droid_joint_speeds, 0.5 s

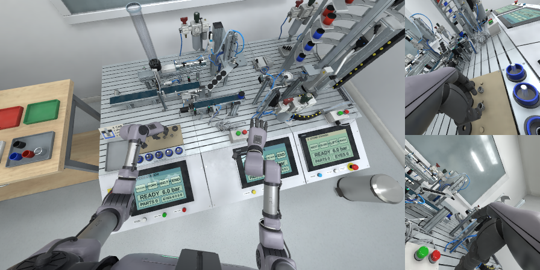R joints -9 6 115 163 35 -167, 524 -217 211, 56 -21 -80, 82 -2 58, 96, tips 15 -12 123, 26 105 124, 5 106 125, -16 106 122, -40 102 103. L joints 9 15 84 44 -68 -52, 501 290 65, 2 -2 -100, -70 71 -3, 28, tips 15 -25 124, 22 -69 126, 5 -68 125, -11 -40 66, -27 -38 59. Torso joints 599. Base. Camera 216 6 886, 36 4 -93, 11 -99 0

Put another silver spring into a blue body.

[0.00, 0.00, 0.00, 0.00, 0.00, 0.00, 0.00, 0.000, 0.000, 0.000, 0.000, 0.000, 0.000, 0.000, 0.000, 0.000, 0.000, 0.000, 0.000, 0.000, 0.000, 0.000, 0.06, -0.02, -0.12, -0.01, 0.04, -0.07, 0.70, 0.000, 0.000, 0.000, 0.000, 0.000, 0.000, 0.000, 0.000, 0.000, 0.000, 0.000, 0.000, 0.000, 0.000, 0.000, 0.000, 0.000, 0.000, 0.000]
